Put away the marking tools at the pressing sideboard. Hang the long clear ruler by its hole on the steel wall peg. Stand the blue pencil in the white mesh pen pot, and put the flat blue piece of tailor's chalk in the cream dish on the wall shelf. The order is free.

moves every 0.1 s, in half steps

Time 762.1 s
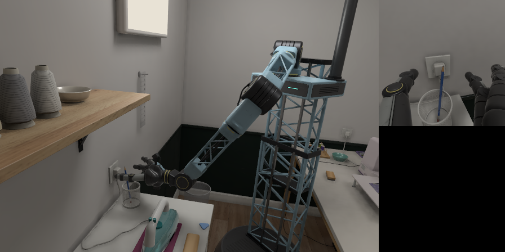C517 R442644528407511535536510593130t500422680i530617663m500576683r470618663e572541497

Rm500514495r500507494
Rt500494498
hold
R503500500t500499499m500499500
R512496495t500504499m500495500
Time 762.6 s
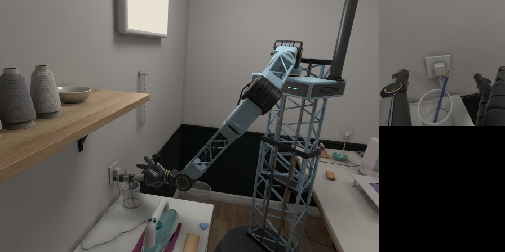C517 R442644528407511535536510593152t500409676i530625657m500589678r470625657e572541497

R527492489t500507499m500491500
R551486480t500509500m500490500
R573482473500500497500t500510500m500490500e553464466
R592484468498498487500t500510500m500490500e565442458
R605490466497498476500m500489500e566420456
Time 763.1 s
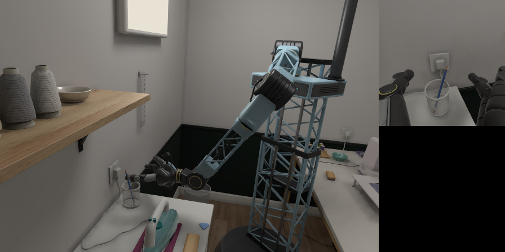C517 R457641522407515534535510593129t500422677i530625657m500574678r470625657e584533489

R609500464494496464500t500506500m500489500
R609510461490494453500t500506500m500489500
R603514459490492444500t500507500m500489500
R600518456491490440500t500508499m500489500
R596520455491490437500t500508499m500489500e482378509
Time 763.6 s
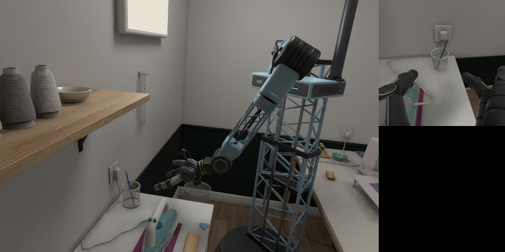C517 R486644511420554524530502595102t500431677i530625657m500557678r470625657e593503483

R591520451489490436500t500509499m500488500e465386520
R588520449487490434500t500509500m500488500e450400528
R586522447487490434500t500509500m500488500e449422530
R584526448487488434500t500510500m500489500
R582530446488488437500t500510500m500495500
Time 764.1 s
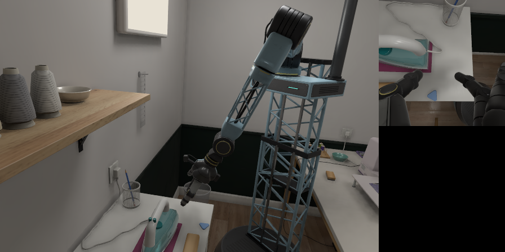C517 R511651497460591511520498598073t500444676i530625657m500540678r470625657e584481488

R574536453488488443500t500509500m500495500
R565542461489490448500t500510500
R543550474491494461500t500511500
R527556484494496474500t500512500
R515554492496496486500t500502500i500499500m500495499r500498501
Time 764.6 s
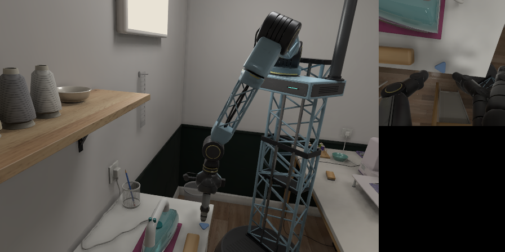C517 R527663488497600502512499599053t500458676i530625657m500535678r470625657e577488490

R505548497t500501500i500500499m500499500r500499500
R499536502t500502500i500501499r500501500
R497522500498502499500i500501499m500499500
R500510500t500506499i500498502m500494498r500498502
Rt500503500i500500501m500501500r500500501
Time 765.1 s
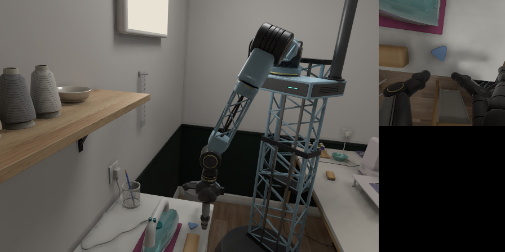C517 R528672488500600501512499599046t500462676i530624657m500532678r470624657e573496491

hold
hold
R486500498500504500500
R469500497500510500500
R454504495500516500500
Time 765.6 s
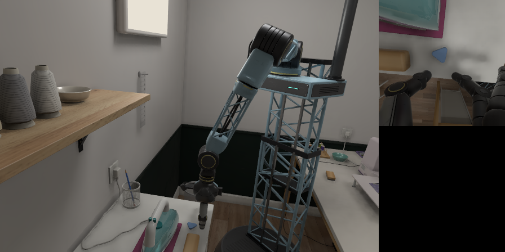C517 R525671487500600501515499599047t500463676i530625657m500534678r470625657e573497491

R447506494500518500500
R456508497500514500500
R471508497
R487506500499504502500
hold
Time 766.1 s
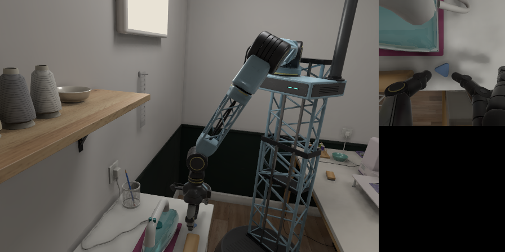C517 R516674486500600501526499597047t500463676i530625657m500534678r470625657e572503491

hold
hold
hold
R499504502
R497508500
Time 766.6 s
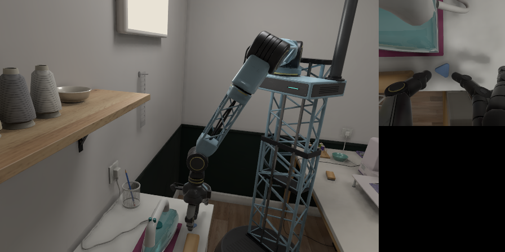C517 R515674486500600500526500597047t500463676i530625657m500534678r470625657e571503492

R497510500500502500500
R497508500
R499510502
R500510500
R502510501
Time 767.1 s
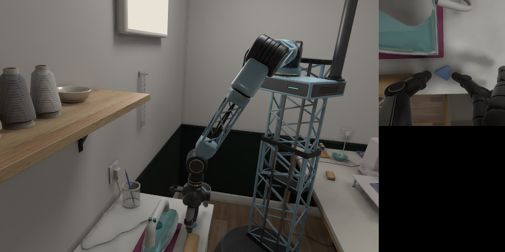C517 R515677486500600500527500596047t500463676i530625657m500534678r470625657e571505492

R500510500
R500500500
hold
R500500500
hold
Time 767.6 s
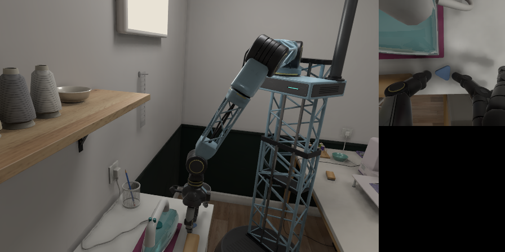C517 R515677486500600500527500596048t500463676i530625657m500534678r470625657e571506492

hold
hold
R499498502t500502500m500498500
R497496503t500505500m500495500
Rt500505500m500495500
Rt500505500m500495500
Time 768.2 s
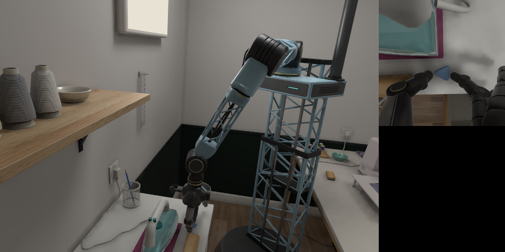C517 R515676486500600500527500596039t500467676i530625657m500530678r470625657e570505492

R500500500t500505500m500495500
Rt500505500m500495500
Rt500505500m500495500
Rt500505500m500495500
Rt500505500m500495500
Rt500503499i500499501m500495498
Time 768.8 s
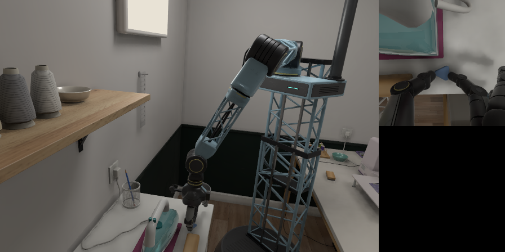C517 R515676486500600500527500596026t500474676i530625657m500524679r470625657e571505492

Rt500504498i500496504m500492497r500496504
Rt500506498i500493506m500491497r500493506
Ri500494505m500492498
Rt500505499m500493498
Rt500504499i500496503m500493498r500495503
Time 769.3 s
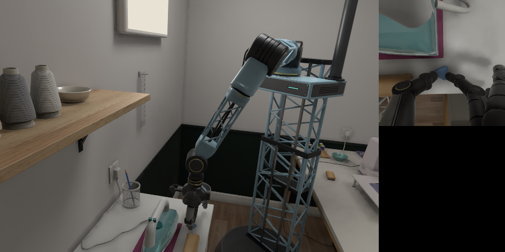C517 R515676486500600500527500596015t500479674i530618663m500518676r470618663e570505492

Rt500504499i500495504m500492498r500494504
Rt500505499i500494504m500491497r500493505
Ri500495504m500490496r500494504
Rt500506498i500496503m500489496r500494504
Rt500507497i500496503m500488495r500494503
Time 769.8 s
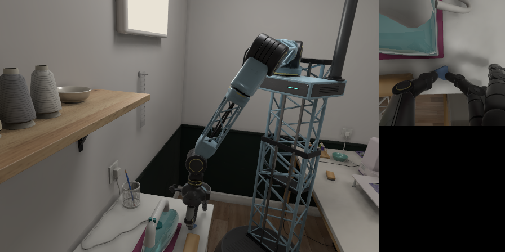C517 R515676486500600500527500596015t500479675i530611668m500518677r470608669e570505492

Rt500508497i500499501m500487495r500495503
Ri500499501m500486494r500495503
Rt500509497m500484494r500496503
R500500500t500510496i500500499m500483493r500495502
R500496500t500511496m500482492r500495502
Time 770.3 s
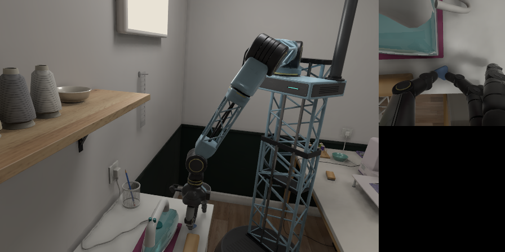C517 R515676486500600500527500596015t500479675i530608670m500517677r470600674e570505492

R500488500i500500499m500481492r500496502
R500476500t500512496i500502499r500497502
R497458497503500500500
R492442494504502501500
R486426488509502502500i500502499m500482492r500498501
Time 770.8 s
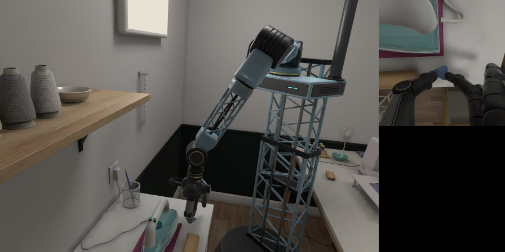C517 R514665486499600502528498596015t500478675i530607671m500517677r470596676e573498491

R477410481515502504500
R468398473522504508500
R463390466525504511500e595502465
R464386462526504509500e583504473
R464386462523504509500e560500482
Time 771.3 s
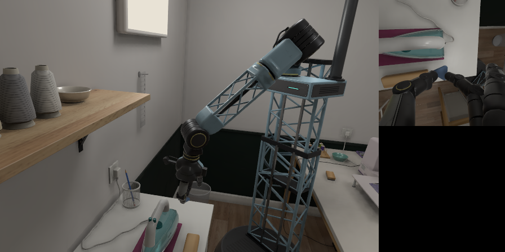C517 R505637478492597521532482593015t500478675i530608670m500517677r470595676e594493484

R467384462519502508500e546490489
R473384461516502506500
R478380461512502505500
R481380460507502504500
R483380462506502502500
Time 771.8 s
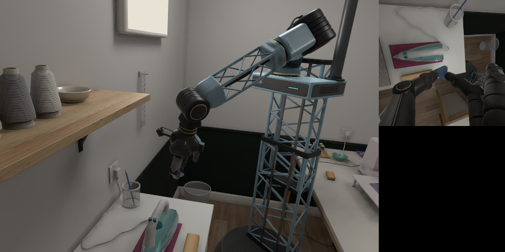C517 R499605468488594531535474590015t500478675i530608670m500517677r470595676e602485483

R485380461503500503500
R487380460497498503500e509448508
R485380461493500502500
R483382462493498502500
R477382462492498504500
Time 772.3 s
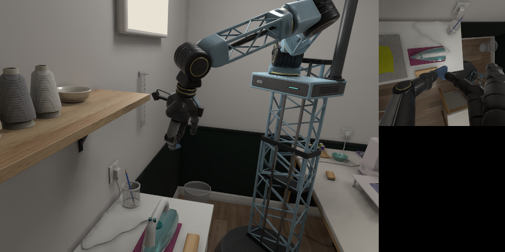C517 R494573457486595528534479591015t500478675i530608670m500517677r470595676e603470486

R470384464488496505500
R463386466486496507500e493450520
R454392471488494511500
R442400472488492514500
R427408475489492517500
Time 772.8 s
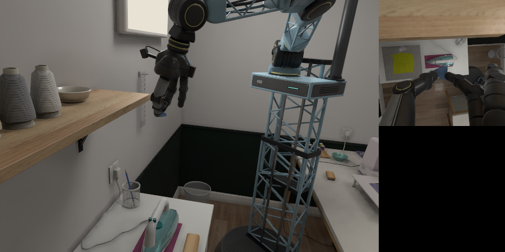C517 R482544448475596516531492595015t500478675i530608670m500517677r470595676e600457491

R416416481492492519500
R405426485495490522500
R400436488496488523500
R394448492499488526500
R388456496502488528500
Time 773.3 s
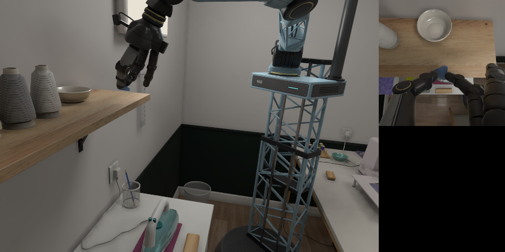C517 R455526445456589510522500598015t500478675i530608670m500517677r470595676e588457495

R383464498504488529500
R385472500504488529500e444542505
R394482502502490525500e447546507
R408494503503492521500
R428506505503494515500
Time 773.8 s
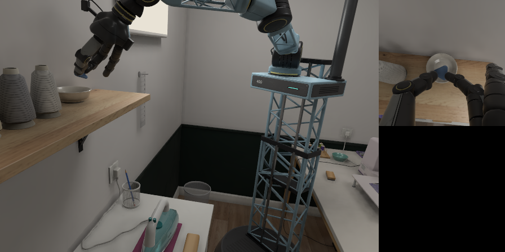C517 R427520445437577509514499599015t500478675i530608670m500517677r470595676e571468498

R449514504499496510500
R471516504
R485514503
hold
hold
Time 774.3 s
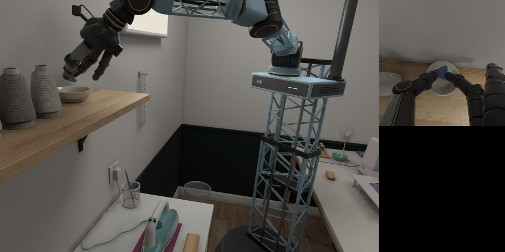C517 R421523446435576508513500599015t500478675i530608670m500517677r470595676e565473500

hold
hold
hold
R497506500
R497510500
R496518502
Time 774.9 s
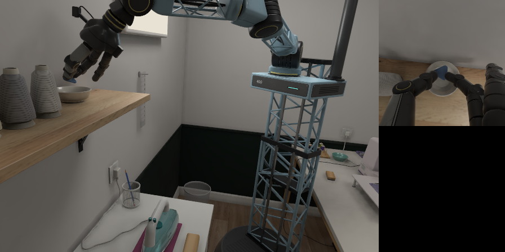C517 R420524446435575508513500599015t500478675i530608670m500517677r470595676e565474500

R496524502
R496530502
R496530502
R497528503
R500524503
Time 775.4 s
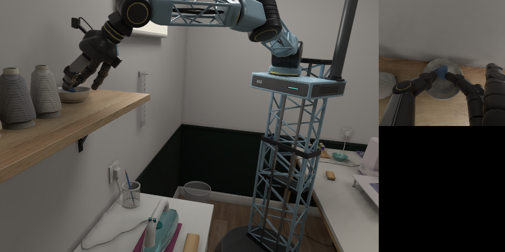C517 R419531446435575508513500599015t500478675i530608670m500517677r470595676e565477499

R502518501
R500512500
R500506500
R500504500
hold
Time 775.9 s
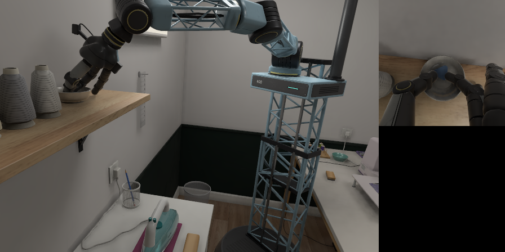C517 R419535446435575508513500599015t500478675i530608670m500517677r470595676e565478498

hold
hold
Rt500511496i500501499m500484493r500502499
Rt500504498i500508494m500494497r500514492
Rt500496500i500513490m500505500r500522487
Rt500493501i500515488m500509502r500521486
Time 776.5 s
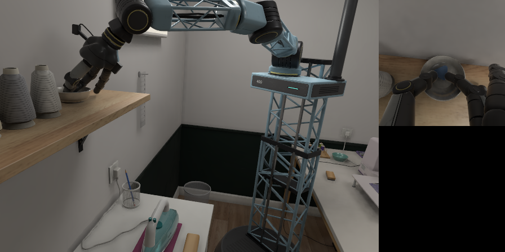C517 R419535446435575508513500599015t500478675i530614666m500517676r470607670e565478498

Rt500492501m500511502r500516489
Rt500495501m500507502r500510492
Rt500498500m500502500r500506495
hold
R500498500
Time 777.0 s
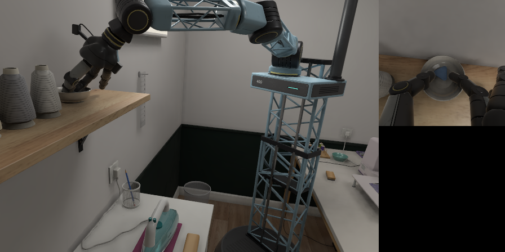C517 R419535446435575508513500599031t500472676i530624658m500526678r470624657e565478498

R500494500
R502490501
R503484503
R506472500
R510458498
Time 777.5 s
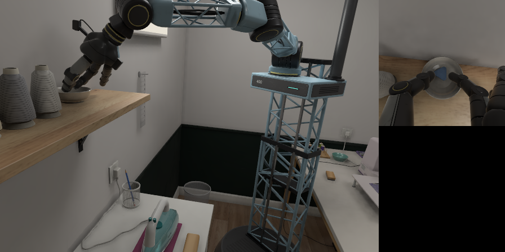C517 R420531446435575508513500599031t500472676i530624657m500526678r470624657e566476499

R510454498
R508460499
R506474500
hold
hold
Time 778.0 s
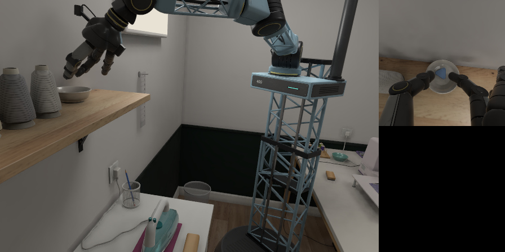C517 R422523446435575508513500599031t500472676i530624657m500526678r470624657e567472499

hold
hold
R509492505t500496500m500504500
R521482510t500493500m500507500
R541474516t500490500m500510500
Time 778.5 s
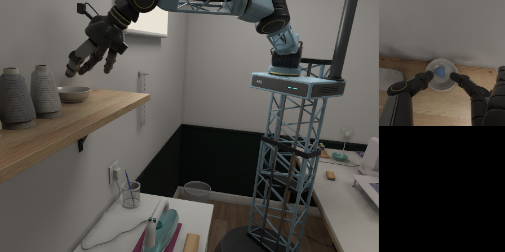C517 R425520447435575508512500599039t500467676i530624657m500530678r470624657e570469498

R559472524t500489500m500511500
R576476531t500488500m500512500e602446476
R588482535t500488500m500512500e610448478
R588492535t500488500m500512500e603452487
R576498531t500491500m500508500e585462493
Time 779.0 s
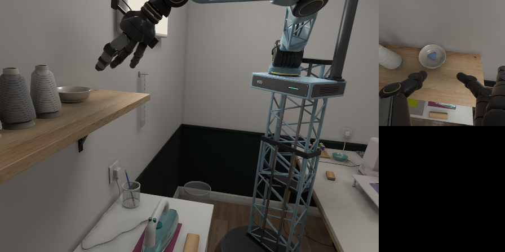C517 R446516455435575507512501599073t500451676i530624657m500548678r470624657e596454494

R553502524e558476497
R532502514e535486499
R515502507
hold
hold
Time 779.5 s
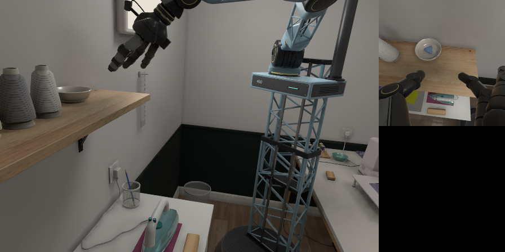C517 R452516458435575508512500599079t500448676i530624657m500550678r470624657e605450493

hold
hold
hold
hold
hold
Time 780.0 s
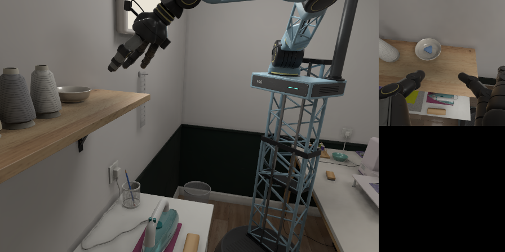C517 R452516458435575508513500599079t500448676i530624657m500550678r470624657e605450493

R500500500
hold
hold
hold
hold
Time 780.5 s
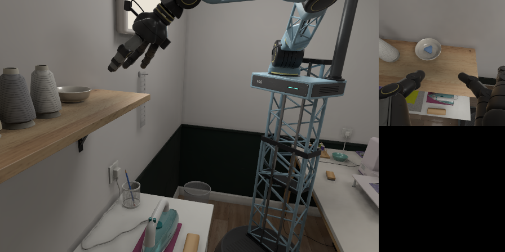C517 R452517457435575508513500599079t500448676i530624657m500550678r470624657e605450493

done
